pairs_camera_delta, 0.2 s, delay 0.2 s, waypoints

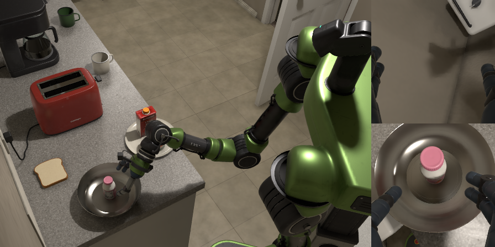R -229 201 1395, -62 53 58, -2 -75 66, 84, tips 0 -51 145, 12 50 147, -12 50 146. L -30 632 1183, -45 76 47, 88 46 10, 126, tips 0 75 145, 12 -74 147, -12 -74 147. Camera 2216, 6 -66 -75

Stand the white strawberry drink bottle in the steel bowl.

R: position x=+54 y=-64 z=-68 rotation rx=+0.0 ry=+0.1 rz=-0.1 grip=+12 thumb thumb_x=+0 thumb_y=-6 thumb_z=+0 index index_x=+0 index_y=+5 index_z=+0 middle middle_x=+0 middle_y=+6 middle_z=+0 | L: position x=+0 y=+0 z=+0 rotation rx=+0.0 ry=+0.0 rz=+0.1
